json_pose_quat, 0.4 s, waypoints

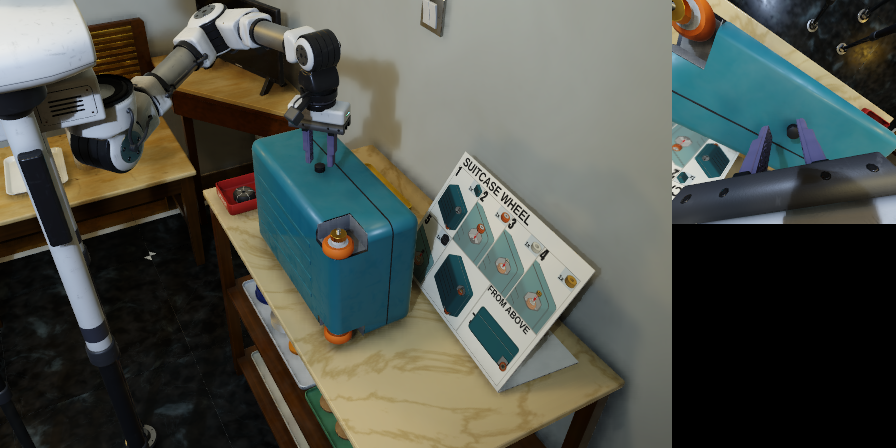R 612 -150 327, 0 -1 -100, -71 71 -1, 35. Base. Camera 153 -1120 1006, 36 70 -62, 89 -45 0
{"arm": {"position": [0.612, -0.150, 0.327], "rotation": [0.000, 0.381, -0.924, 0.003], "gripper": 0.035}, "base": [0.000, 0.000, 0.000]}

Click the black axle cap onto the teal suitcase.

{"arm": {"position": [0.619, -0.126, 0.306], "rotation": [0.000, 0.383, -0.924, 0.001]}, "base": [-0.001, 0.000, 0.000]}
